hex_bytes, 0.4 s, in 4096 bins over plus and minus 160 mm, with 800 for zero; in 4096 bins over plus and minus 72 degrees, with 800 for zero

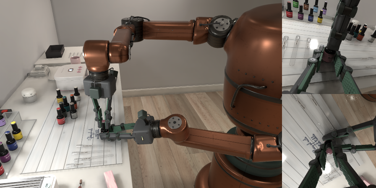R -139 463 638, 0 100 0, 98 0 -22, 16. L -131 508 635, -95 24 21, 22 0 98, 28. Camera 532, 0 48 88, 100 0 0

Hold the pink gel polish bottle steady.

8008008007FF8027F2FFB800800800800800800FFF
